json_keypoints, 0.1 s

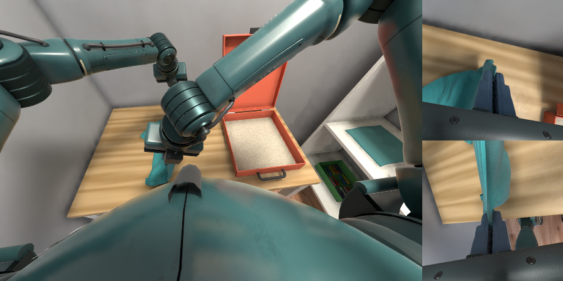R 310 78 213, 24 37 -90, 0 -93 -38, 3. L 669 69 194, 52 0 -85, 0 -100 0, 4. Base. Camera 103 -10 534, 60 -8 -80, -13 -99 0
{"right": {"points": [282.0, 33.5, 320.9, 310.5, 88.4, 217.4, 310.5, 67.2, 208.7]}, "left": {"points": [606.5, 68.7, 296.5, 669.5, 56.9, 194.3, 669.5, 80.7, 194.4]}, "base": [0.0, 0.0, 0.000]}

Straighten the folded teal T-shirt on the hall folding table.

{"right": {"points": [281.8, 9.9, 304.9, 310.8, 55.5, 197.1, 310.8, 31.4, 189.8]}, "left": {"points": [607.3, 51.3, 278.2, 670.3, 32.5, 177.1, 670.3, 57.7, 175.5]}, "base": [0.0, 0.1, 0.000]}
